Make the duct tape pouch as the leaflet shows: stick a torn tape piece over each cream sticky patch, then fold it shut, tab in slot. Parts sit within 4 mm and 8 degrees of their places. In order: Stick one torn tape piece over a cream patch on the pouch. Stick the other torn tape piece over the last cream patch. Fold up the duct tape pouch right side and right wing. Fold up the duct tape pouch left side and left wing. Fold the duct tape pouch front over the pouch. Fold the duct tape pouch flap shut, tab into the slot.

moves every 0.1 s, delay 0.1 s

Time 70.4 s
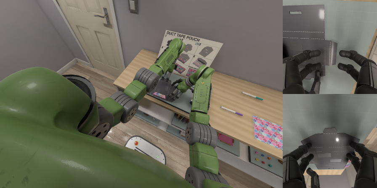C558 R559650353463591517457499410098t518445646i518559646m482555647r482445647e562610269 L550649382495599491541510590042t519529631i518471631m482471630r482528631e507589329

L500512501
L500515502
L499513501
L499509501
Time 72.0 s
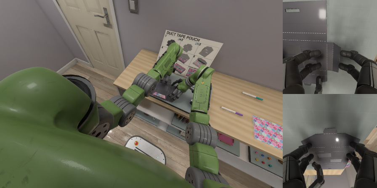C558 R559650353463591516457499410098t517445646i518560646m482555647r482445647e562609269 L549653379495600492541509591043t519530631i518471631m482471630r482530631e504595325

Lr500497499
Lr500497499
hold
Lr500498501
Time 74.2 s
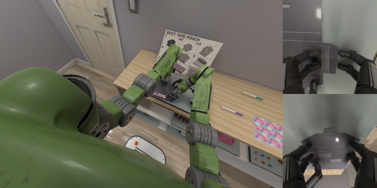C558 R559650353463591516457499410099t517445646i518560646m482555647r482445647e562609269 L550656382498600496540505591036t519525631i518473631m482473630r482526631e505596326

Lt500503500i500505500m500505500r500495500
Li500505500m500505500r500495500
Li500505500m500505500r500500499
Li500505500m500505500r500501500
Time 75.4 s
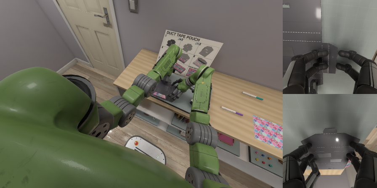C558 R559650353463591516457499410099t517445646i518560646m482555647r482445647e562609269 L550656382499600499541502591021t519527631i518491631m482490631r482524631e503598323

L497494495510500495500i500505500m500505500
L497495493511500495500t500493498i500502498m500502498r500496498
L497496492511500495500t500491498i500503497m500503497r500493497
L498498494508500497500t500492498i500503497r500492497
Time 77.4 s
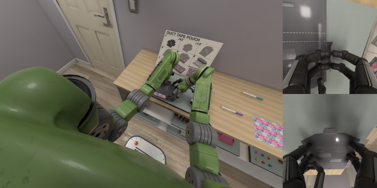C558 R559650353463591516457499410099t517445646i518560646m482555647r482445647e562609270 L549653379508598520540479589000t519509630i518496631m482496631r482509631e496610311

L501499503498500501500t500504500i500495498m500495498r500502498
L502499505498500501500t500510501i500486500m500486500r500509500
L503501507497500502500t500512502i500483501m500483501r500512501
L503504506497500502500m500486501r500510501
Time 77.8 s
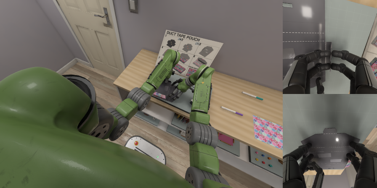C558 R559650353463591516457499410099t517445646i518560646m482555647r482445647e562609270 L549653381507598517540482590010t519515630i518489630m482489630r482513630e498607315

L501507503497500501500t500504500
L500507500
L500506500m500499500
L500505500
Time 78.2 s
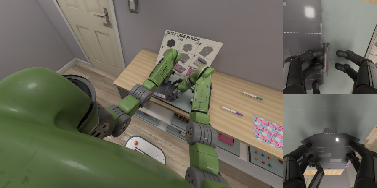C558 R559650353463591516457499410099t517445646i518560646m482555647r482445647e562609269 L550655382505599513540486591026t519521631i518479631m482479630r482521631e499606316

hold
hold
Lt500499500i500501500r500499500
Lt500494500i500505500m500505500r500495500
hold
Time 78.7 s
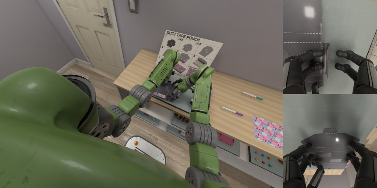C558 R559650353463591516457499410099t517445646i518560646m482555647r482445647e562609269 L550656382505599513540486590024t519520631i518480631m482479630r482520631e499607316

Li500505500m500505500r500495500
Lt500497500i500505500m500505500r500495500
Li500505500m500505500r500495500
Lt500497500i500505500m500505500r500495500
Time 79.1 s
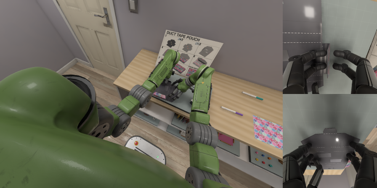C558 R559650353463591516457499410099t517445646i518560646m482555647r482445647e562609269 L550656382505599513540486590014t519515631i518486631m482485631r482514631e499607316

Lt500497500i500505500m500505500r500495500
Lt500496500i500505500m500505500r500495500
Lt500496500i500505500m500505500r500495500
Lt500496500i500506500m500505500r500495500
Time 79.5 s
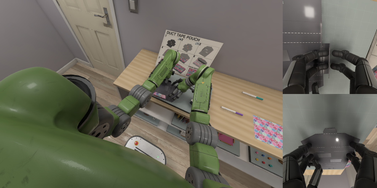C558 R559650353463591516457499410099t517445646i518560646m482555647r482445647e562609269 L550656382505599513540486590003t519510631i518491631m482491631r482508631e499607316

Lt500496500i500501500m500505500r500499500
Lt500495500i500500499m500500499
Lt500500499i500503498m500502498r500497498
Lt500498497i500508496m500506496r500493496
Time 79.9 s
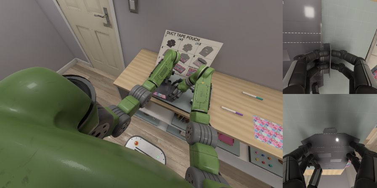C558 R559650353463591516457499410099t517445646i518560646m482555647r482445647e562609270 L550656382506599513540486590000t519507631i518492632m482492631r482508632e499607316

Lt500497496i500511494m500510494r500490494
Lt500495496i500511493m500511494r500489493
Li500511494r500490494
Li500510494
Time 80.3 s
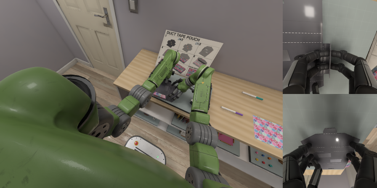C558 R559650353463591516457499410099t517445646i518559646m482555647r482445647e562609270 L550656382505599513540486591000t519507629i518494631m482493630r482507631e499607316

Lt500496498
hold
L500498500502501499500
L500496499504501498500
L499495498505500498500
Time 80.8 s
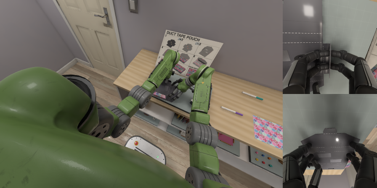C558 R559650353463591516457499410099t517445646i518560646m482555647r482445647e562609269 L550656382507598516540482590000t519507630i518494631m482494630r482507631e498608315

L499494497506500498500
L498495495506501497500
L497496494505501497500
L498498496503500499500
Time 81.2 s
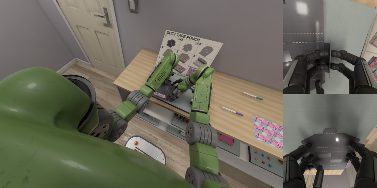C558 R559650353463591516457499410099t517445646i518560646m482555647r482445647e562609269 L549653380511596525540473588000t519507630i518494630m482494630r482507631e494612309

L500500499501500500500
L500501500
hold
hold
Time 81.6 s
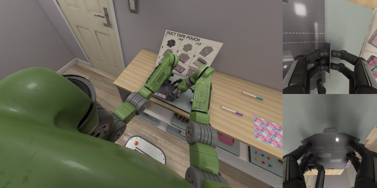C558 R559650353463591516457499410099t517445646i518560646m482555647r482445647e562609269 L549653380511596526539472588000t519507630i518494631m482494630r482507631e494613309

Lt500497498i500507496m500506496r500492496
Lt500499500i500502499m500502499r500497499
Lt500501500i500499500m500499500r500501500
Lt500502500i500499500m500499500
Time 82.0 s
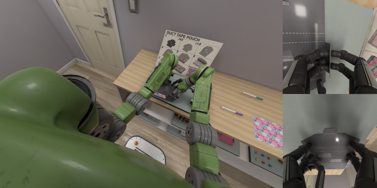C558 R559650353463591516457499410099t517445646i518560646m482555647r482445647e562609270 L549653380511596526539472588000t519508630i518493631m482493631r482508631e494613309

Lt500502500i500498500m500498500r500502500
Lt500503500i500498500m500498500r500502500
Lt500506500i500493500m500493500r500507500
Lt500511500i500488499m500488499r500512499
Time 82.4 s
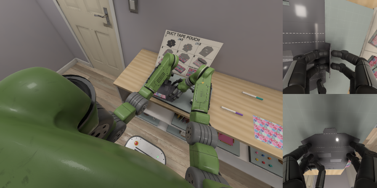C558 R559650353463591516457499410099t517445646i518560646m482555647r482445647e562609270 L549653380511596526540472587006t519512630i518490631m482490631r482511631e494613309

Lt500515502i500484500m500483500r500516500
Lt500514501i500485500m500485500r500514500
Lt500508500
Lm500495500
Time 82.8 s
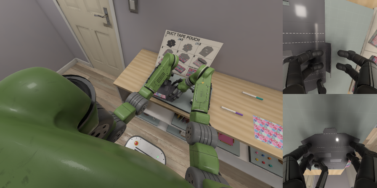C558 R559650353463591516457499410099t517445646i518560646m482555647r482445647e562609270 L549653380511596526540472587038t519528631i518474631m482474631r482527631e494613309

L500500500499500500500
L501500501494500503500
L501500501489500505500
L501499501488500506500
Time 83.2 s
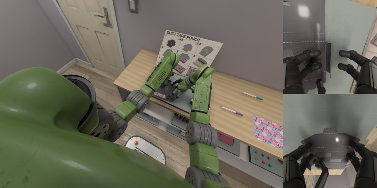C558 R559650353463591516457499410099t517445646i518559646m482555647r482445647e562609270 L549653380508598520540479589041t519528631i518472631m482472631r482528631e496611311

L500499501488500506500
L499501500488500506500
L499504499488500505500
L499507498488500505500
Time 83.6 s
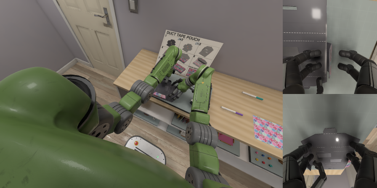C558 R559650353463591516457499410099t517445646i518560646m482555647r482445647e562609269 L549654379498600499541502591041t519528631i518472631m482472631r482528631e502599322

L499508497490500504500
L498505495494500503500
L497501493497500502500
L497498493
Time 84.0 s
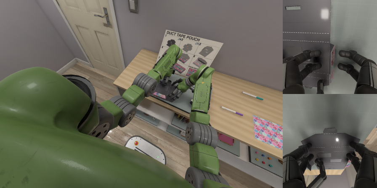C558 R559650353463591516457499410099t517445646i518560646m482555647r482445647e562609269 L547656377493599488541514590041t519528631i518472631m482472631r482528631e504595325

L497497494
L497497494502500499500
L497498495503500498500
L498499495502500499500
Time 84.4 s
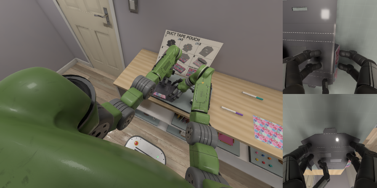C558 R559650353463591516457499410099t517445646i518560646m482555647r482445647e562609269 L546655375494599490541511590041t519528631i518472631m482472631r482529631e503596323

L498499496
hold
L500500499t499500500
hold
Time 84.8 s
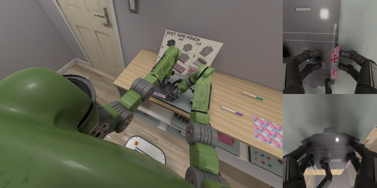C558 R559650353463591516457499410099t517445646i518560646m482555647r482445647e562609269 L546654373495599491541510591041t519528631i518472631m482472631r482529631e501598320

hold
hold
L499500499
L499500497t501500500
hold
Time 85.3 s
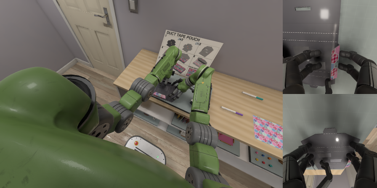C558 R559650353463591516457499410099t517445646i518560646m482555647r482445647e562609269 L546654373495599491541510591041t518529631i518472631m482472631r482529631e501598320

hold
L500496502
R499510498 L501491503
R499507498 L501486501
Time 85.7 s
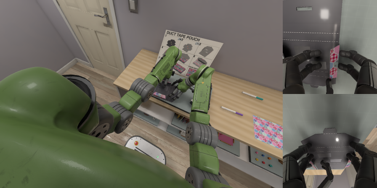C558 R559650353463591516457499410099t517445646i518560646m482555647r482445647e562609269 L546654373495599491541510591041t519529631i518472631m482472631r482529631e501598320

R499502498 L499482497
R499496498 L497481493
R500491498 L496484491
R500490499t501499500i500499500m500502499r500498500 L497490493
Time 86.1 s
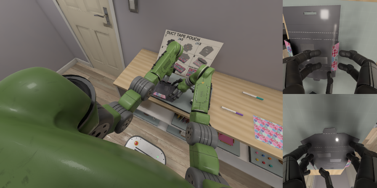C558 R558649352463591516457498410098t518444646i518558647m482555647r482445647e562609268 L545647372495600491541510591041t519529631i518472631m482472631r482529631e500594319

hold
R499499499
hold
hold
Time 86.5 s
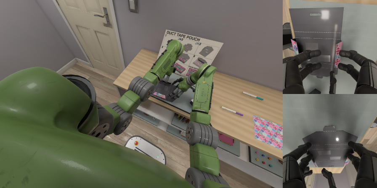C558 R558647352463591517457499410097t519443646i518556647m482557646r482443647e562608268 L545644370495599491541510591041t519529631i518472631m482472631r482529631e500593318

hold
L498499498
L498499497
hold
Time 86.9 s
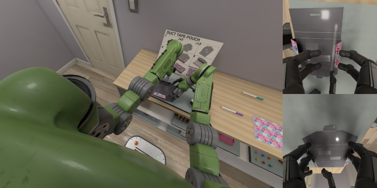C558 R558647352463591517457499410097t519443646i518557647m482557646r482443647e562608268 L544644370495599491541510591041t519529631i518472631m482472631r482529631e500593317

hold
hold
R500496499t500506500i500495500m500494500r500504500 L498500500500502499500
R500491499 L496500501500506499500
